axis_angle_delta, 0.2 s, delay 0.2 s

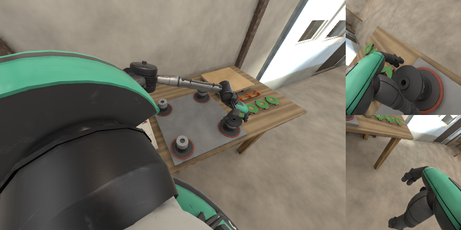R 401 -337 217, 1 1 -100, 91 42 1, 84, tips 15 -3 124, 24 96 125, 6 96 125, -10 40 66, -22 39 59. L 546 172 85, 1 3 -100, -81 59 1, 96, tips 15 12 123, 24 -106 124, 7 -106 125, -10 -41 63, -22 -40 56. Base. Head 52 48. Camera 73 62 590, 37 53 -76, 79 -61 -5

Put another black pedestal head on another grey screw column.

right position: 0.0 0.0 0.0; gripper: 8.5; thumb: 0.0 0.0 0.0; index: 0.0 0.0 0.0; middle: 0.0 0.1 0.0; ring: 0.0 0.0 -0.1; little: 0.0 0.0 0.0
left position: 0.1 0.1 1.5; thumb: 0.0 0.0 0.0; index: 0.0 0.0 0.0; middle: 0.0 0.0 0.0; ring: 0.0 0.0 0.3; little: 0.0 0.0 0.3
base: 0.0 0.0 0.0
